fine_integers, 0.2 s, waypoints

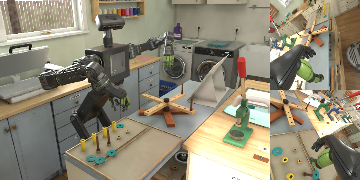R 443 -427 175, 1 1 -100, 84 54 1, 27, tips 15 26 125, 24 68 126, 6 68 125, -10 40 66, -21 39 60. L 317 289 206, -1 0 -100, -46 89 0, 72, tips 15 -3 124, 21 -90 125, 4 -90 126, -12 -91 121, -28 -93 108. Base. Camera 1088 -1209 663, -54 76 -36, 82 57 -2
44328,-42651,17481,-15029,-27587,-188,2714,1493,2586,12465,2413,6779,12557,634,6820,12533,-1031,3987,6574,-2137,3913,5968,31687,28904,20554,7477,-30453,7,7216,1519,-321,12420,2111,-9045,12533,424,-9028,12551,-1242,-9136,12144,-2814,-9292,10793,0,0,0

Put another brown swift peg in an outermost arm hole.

43604,-46866,16485,-15037,-27601,0,2712,1483,2595,12465,2411,6783,12560,633,6831,12536,-1032,3987,6581,-2115,3915,5977,31669,28887,20564,7478,-30455,0,7191,1524,-311,12499,2123,-9031,12583,429,-9035,12546,-1236,-9108,12124,-2809,-9313,10790,1,0,1
